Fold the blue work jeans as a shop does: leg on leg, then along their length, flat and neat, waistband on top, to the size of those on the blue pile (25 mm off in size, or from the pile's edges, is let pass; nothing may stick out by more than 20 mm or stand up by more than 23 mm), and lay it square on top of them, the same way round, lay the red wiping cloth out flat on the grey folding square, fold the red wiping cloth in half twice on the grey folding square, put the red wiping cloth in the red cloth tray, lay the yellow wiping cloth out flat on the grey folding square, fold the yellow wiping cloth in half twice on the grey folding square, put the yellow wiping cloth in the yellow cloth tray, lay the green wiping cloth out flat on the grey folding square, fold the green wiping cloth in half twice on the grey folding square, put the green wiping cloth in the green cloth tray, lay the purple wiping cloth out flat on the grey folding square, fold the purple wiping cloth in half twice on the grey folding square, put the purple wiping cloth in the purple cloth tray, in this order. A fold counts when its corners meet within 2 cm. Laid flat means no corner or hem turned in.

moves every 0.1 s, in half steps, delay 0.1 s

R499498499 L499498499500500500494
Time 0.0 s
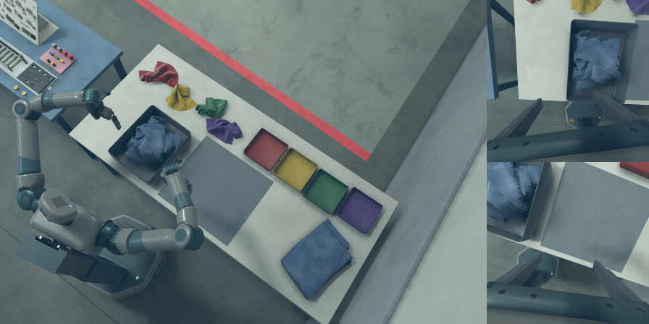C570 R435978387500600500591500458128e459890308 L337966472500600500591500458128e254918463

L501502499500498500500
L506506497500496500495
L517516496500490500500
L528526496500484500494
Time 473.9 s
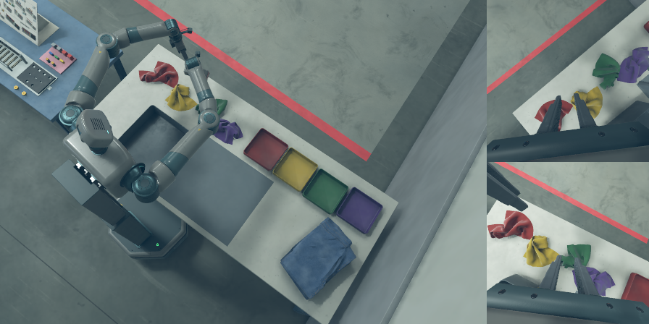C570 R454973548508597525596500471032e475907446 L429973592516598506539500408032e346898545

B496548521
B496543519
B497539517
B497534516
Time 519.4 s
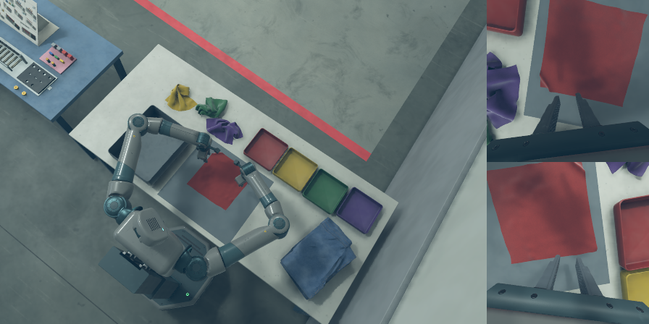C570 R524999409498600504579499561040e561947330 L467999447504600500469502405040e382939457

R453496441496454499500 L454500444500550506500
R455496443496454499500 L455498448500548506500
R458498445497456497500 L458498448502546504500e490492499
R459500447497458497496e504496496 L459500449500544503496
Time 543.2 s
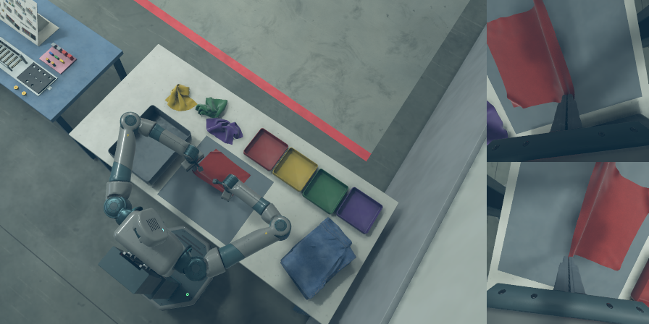C570 R503999388499600500543500590001e562943328 L451999429500600500429500430002e374937458

hold
R506498508500504500500 L508498510500496500500
R515496522499506499500 L517498523500494500500e511498499
R527496538499512499500 L527498538500488500500
R536496549499516499500 L533496549499484501500
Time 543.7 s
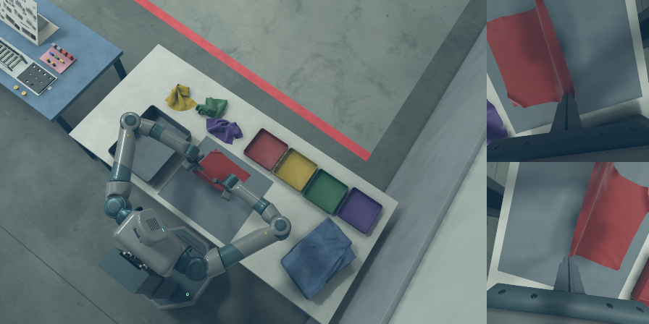C570 R504999389499600500544500590001e562943328 L451999430500600500430500429002e374937458

R541494553496520502500 L536492555497480503500
R542492555493524505500e487496523 L539490555495476506500
R542490558489528506500 L541490556492474509500e542502495
R542490560489528506500 L541492556489472509500
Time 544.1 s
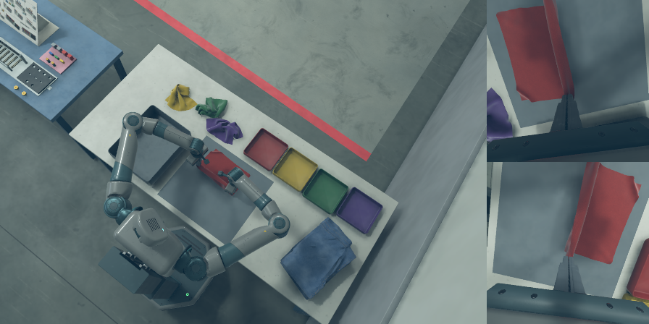C570 R510999397498600498553503585001e560943331 L457999438498600498437498422002e378937457

R539490558489528506500 L536494552491474510500
R535492548490524505500 L532498545492476509500
R523494532492516503500 L520498529495484506500
L511498515
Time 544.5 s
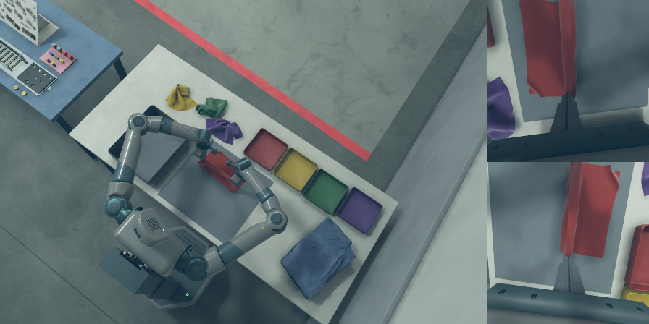C570 R516999407493599492564510576001e557943336 L463999447494599492449490415002e385938457

hold
hold
hold
hold
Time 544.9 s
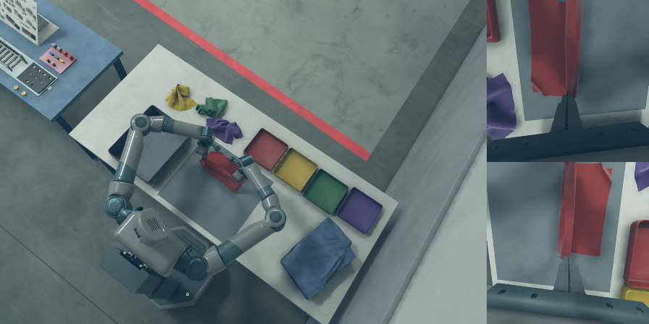C570 R518999409492599490567513573001e556943338 L465999449493599490453488413002e387938456

R507504507497504500500 L505502507499494501500
R513508515493510502500 L511508515496490504500
R522514526489516503500 L517516526492484509500
R529520537487522505500 L521524533491480513500
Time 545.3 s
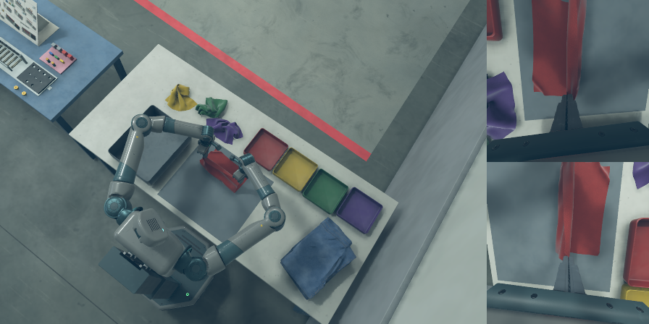C570 R519999410491599488569514571001e556944339 L466999450492599489455486412002e387939456

R530526541485524505500 L523526534491476513500
R530530538486524503500 L521526533492476515500
R526534537487524502500 L520526529494476513500
R526538534487522502500 L518528525495476512500e560528485
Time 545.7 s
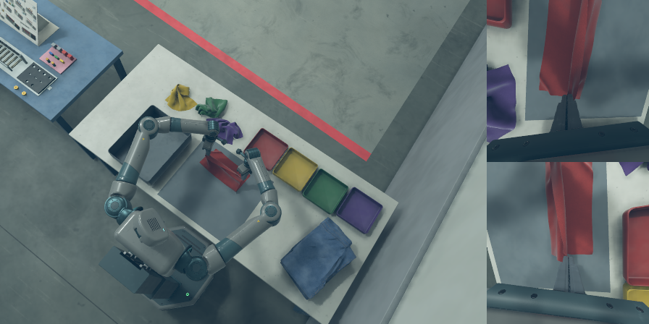C570 R524999417486597482577522560001e551948345 L470999456487597482468478408002e395943455

R523540532486522501500 L518530522495476512500
R523540532487522499500 L517530520495478512500
R521540527487522499500 L515530519495478512500
R521538527487522499500 L515528519496478513500
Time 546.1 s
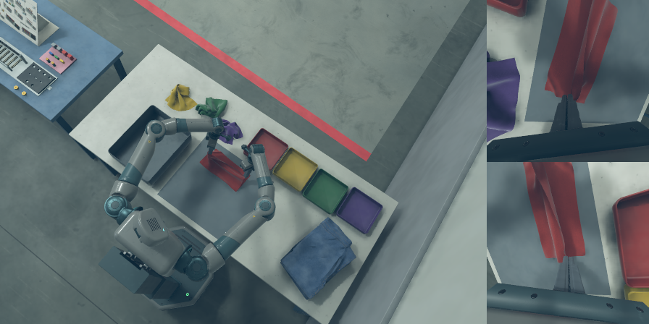C570 R527999422483596476583527549001e545952353 L472999459483596476481473406002e403947452

R518534522490520499500 L513524515498482511500
R512528516493516499500 L512518511498486509500
R506516508496510499500 L506510505
L503504500500494503500
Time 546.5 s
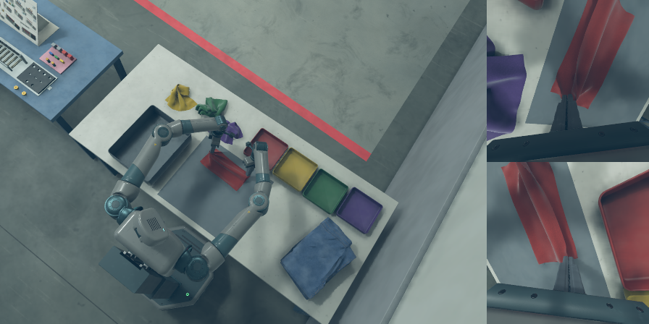C570 R530999426480594473587530538001e538957360 L475999462480594472492470405002e411952449

hold
L499498499
R500498497 L499498499501500499500
hold
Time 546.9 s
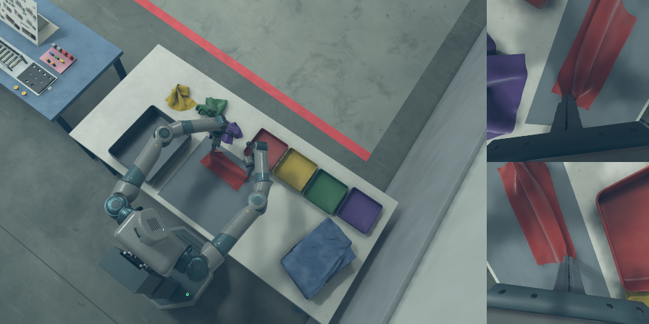C570 R530999426480594473588530537001e536958361 L475999462480594472494470405002e413953448

hold
hold
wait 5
R500502497499502499500 L499500499501498501500
R501508499499504499514 L499500499501494501515
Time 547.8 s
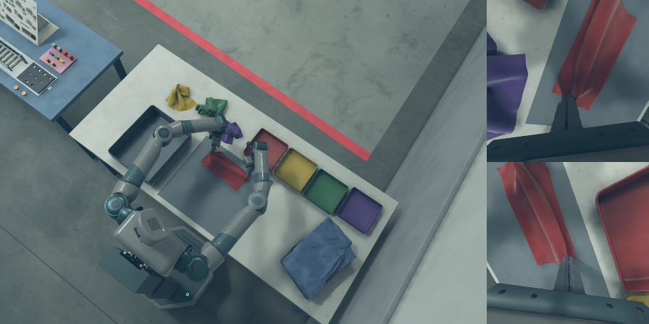C570 R531999426480594473588530537001e536958361 L475999462480594472493471405002e412953449

R503510500499506499509 L500502500500494503509
R504508501500506497518 L500500503500494503520
R504502501 L500496506
R506494503501502499526 L500492506501498501540
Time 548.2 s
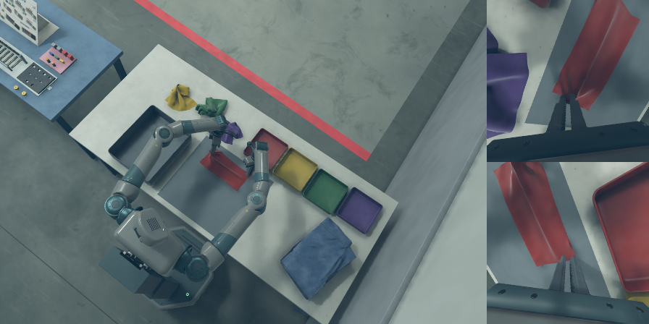C570 R531999426480594472589529535025e535959362 L475999463480594472496471404011e413954448

R504488501500500500500 L500488506
R504482501 L499484504501500499500
R501476499503500497500e499484504 L497478503503500497500
R501468496505502494500 L497470500507498495500
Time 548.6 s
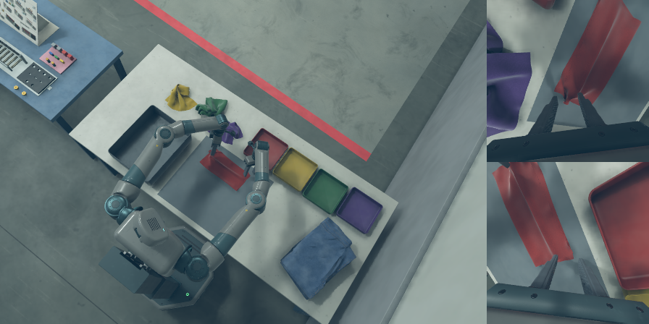C570 R532999427480594472589529534051e534959362 L476999464480594472497471404051e414953448

R498458493512504490500 L497458500512496492500
R495450490516504488500 L497450497518496489500e457452520
R495444490519506485500 L496444496521494486500
R492444490521506486500 L496444496521494486500
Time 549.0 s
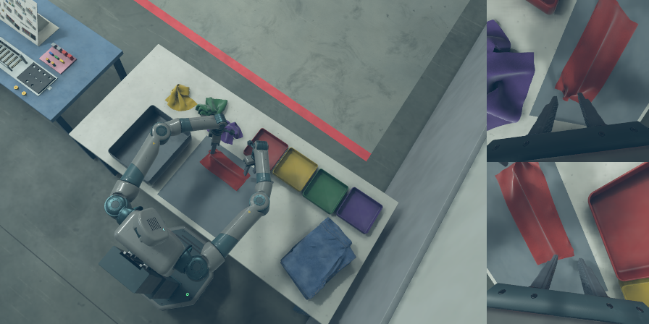C570 R532999427484596477591523534051e540953358 L475999465483596477498476403051e409948450

R494452492516506488500 L496452496519494488500
R494462495514504491500 L497464497514496491500
R496476496 L499476499
hold
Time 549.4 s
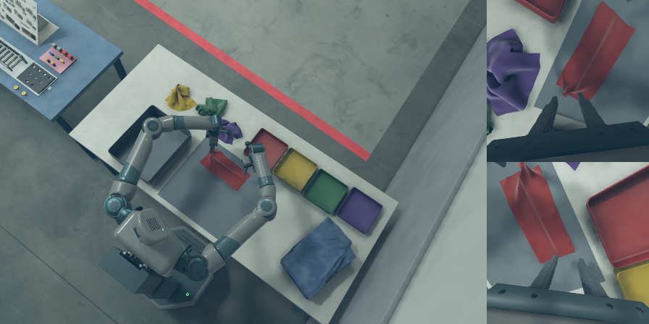C570 R532999426491599487593513533051e547947351 L475999464491599487499487401051e400940453

L499492499501500499500
R500496497
hold
hold
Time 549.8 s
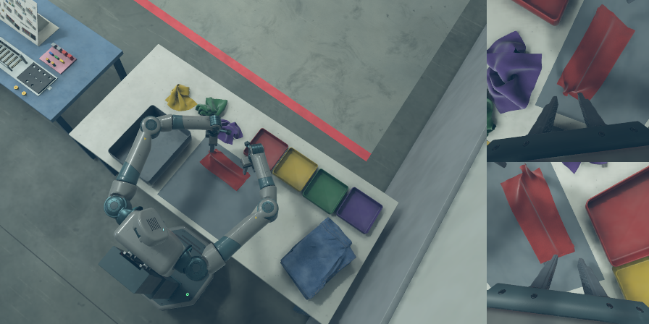C570 R531999426492599489594512533051e548946350 L475999464492599489500489401051e399939454

L500498497
hold
R499500499501502499496 L501500499500502500494
R497502500501506499500 L503502500501506499500
R493504502503512497497 L506506503503512497491
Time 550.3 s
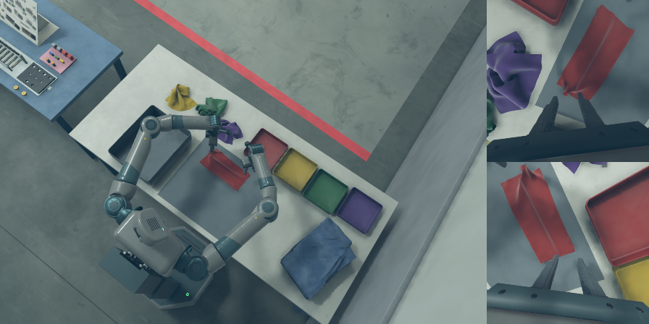C570 R531999426492599489594511533047e548945350 L475999464492599489499489401045e399939454

R487508505503520497500 L510510504504520496500
R482514508504528496497 L516516506504528496494e522510493
R478518510504536496500e492506512 L520520508505536494500
R476522511504542493497 L523526510507540493495
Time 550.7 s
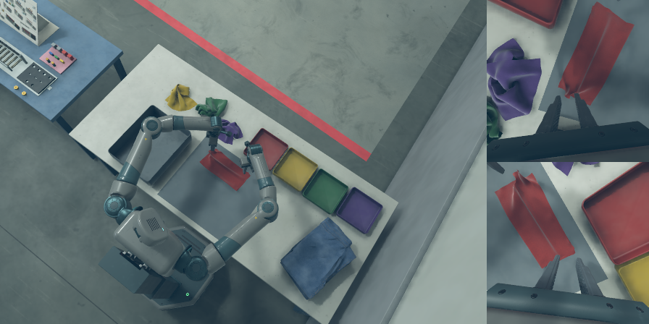C570 R530999427493599491597509522041e548946349 L477999465493599491488491401034e400940453

R475524512505548491500 L525528512508544491500
R474526514505550491497 L526530510508544491495
R475528512508552491500 L526532510508544491500
R478530512508550491497 L523534510507540493495
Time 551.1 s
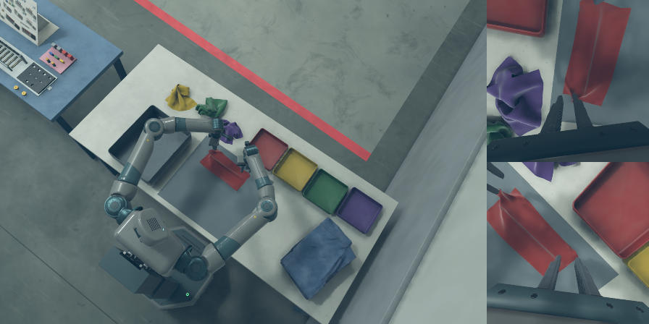C570 R526999429495600495600504497035e547947350 L481999467496600496465495406024e402942453

R481530509507550493500 L520532510505536491500
R483532509505546494500e488514513 L516532506504530493497e513522495
R489534506504544496500 L510532504504522496500
R493536505504540496500 L504534501503516497500
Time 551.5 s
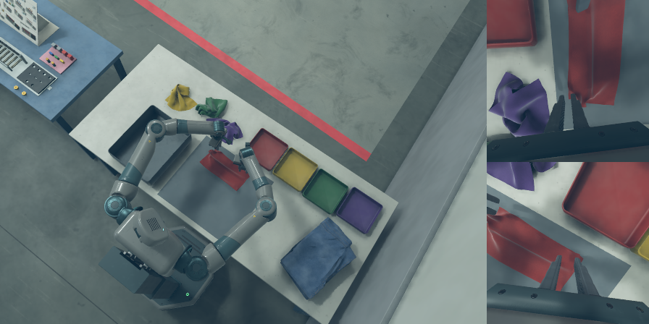C570 R523999431499600499596501471032e546949351 L484999469499600499448499415016e404946452

R497538500503538497500 L503536500501512499500
R499538501501532499503 L501534499
R499532499500524500500 L501528499
R499526499500514500495 L499520499
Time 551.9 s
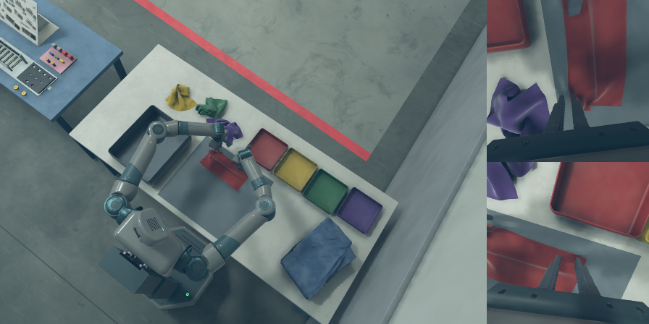C570 R523999432500600500588500453035e545951352 L485999469500600500443500418016e405949452

R499518499 L499516499
R499512499 L497512497
R499508499 L500510497
L500506497
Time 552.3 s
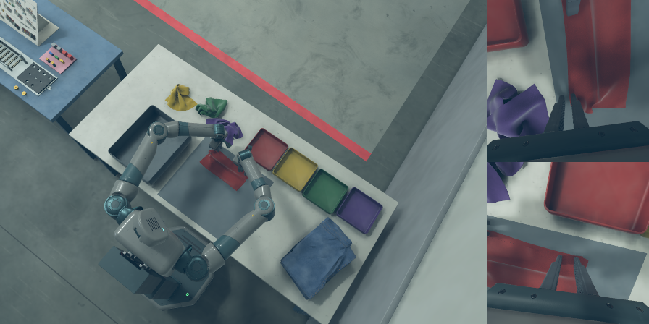C570 R523999432500600500586500449030e545954353 L485999469500600500442500418016e405951452

R500502497
hold
R501500496
R504500493
R507500490
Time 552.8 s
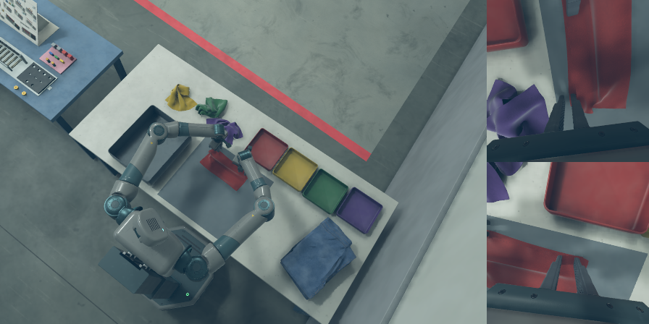C570 R523999432500600500586500449030e545954353 L485999469500600500442500418016e406952451

R511500488
R513500485
R516500485
R516500485
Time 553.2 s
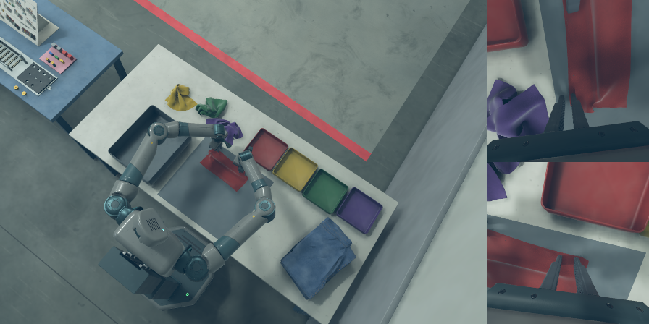C570 R524999430500600500586500449030e546954351 L485999469500600500442500418016e406952451

R514500488
R509500490
R507500493
hold
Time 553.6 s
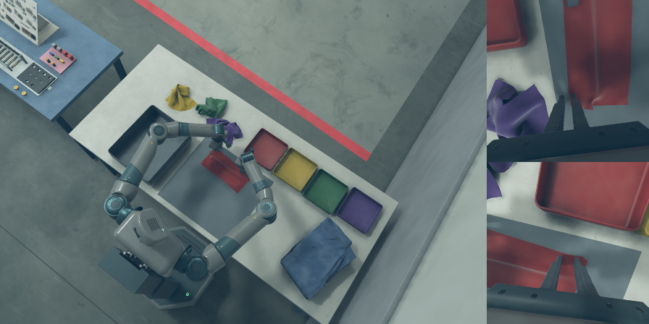C570 R526999429500600501586500449030e548954350 L485999469500600500442500418016e406952451

hold
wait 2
R501500496
R503500494
R504498493
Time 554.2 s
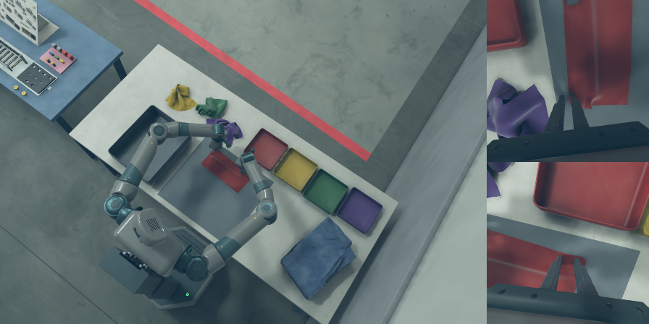C570 R527999428500600500586500449030e548954349 L485999469500600500442500418016e406952451

R505498491
R505498491e501496499
R507498493
R504492496
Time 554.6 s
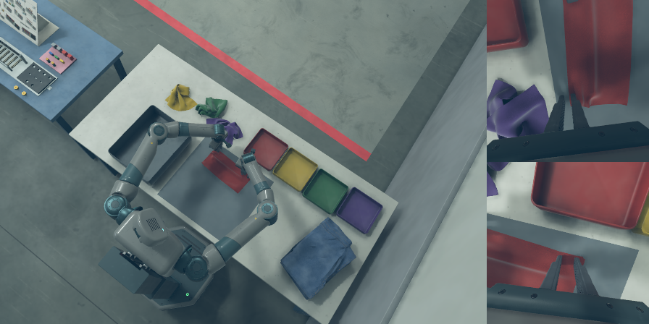C570 R527999427500600500586500449030e549954348 L485999469500600500442500418016e406952451

R503486497
R500478497 L499500499
R500470497 L497496497
R497460497 L499486499
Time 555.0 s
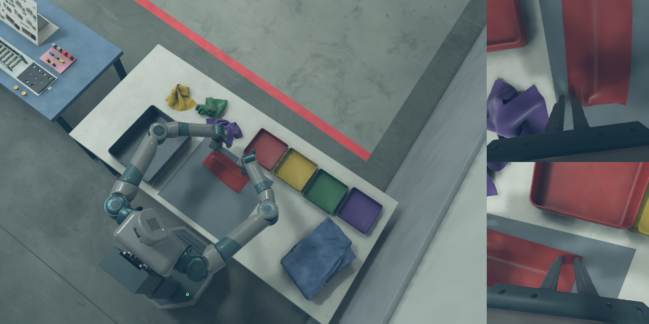C570 R528999427500600500586500449030e549952348 L485999469500600500442500418016e406952451

R497452497 L499472499501502499500
R493448496 L494462497501506499500
R493446496 L490458493500512500500
R489448498 L484458488500518500500e489474506
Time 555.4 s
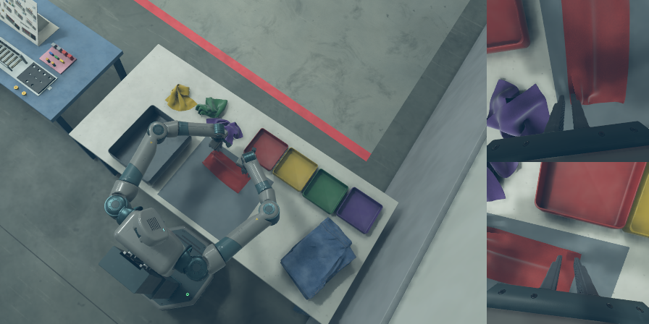C570 R528999427500600500586500449030e550949347 L485999469500600500442500419016e405950452

R487452499e495472506 L480460487500524500500
R487462499 L480466487500524500500
R489468501 L481472488500520500500
L487482491500514500500
